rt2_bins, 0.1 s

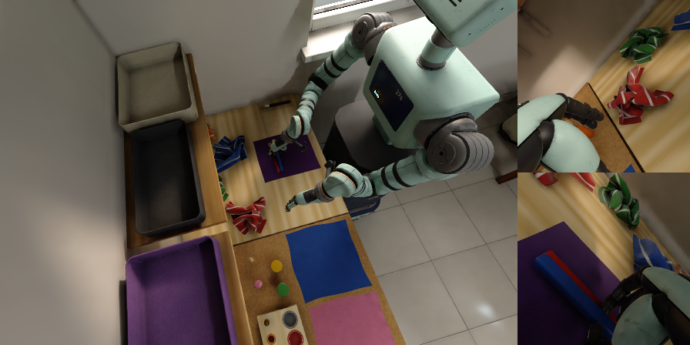R 423 -86 10, 0 0 -100, 100 -1 0, 5, tips 15 25 91, 15 49 92, 5 37 54. L 421 203 183, 0 0 -100, -100 0 0, 81, tips 13 10 103, 18 -89 104, 3 -90 105. Base. Camera 568 387 955, -4 -40 -92, -96 25 -7

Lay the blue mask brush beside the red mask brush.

0 128 128 128 128 128 128 227 128 127 128 128 129 127 128 128 128 128 128 128 128 128 128 0 128 128 128 128 128 128 128 128 128 128 128 128
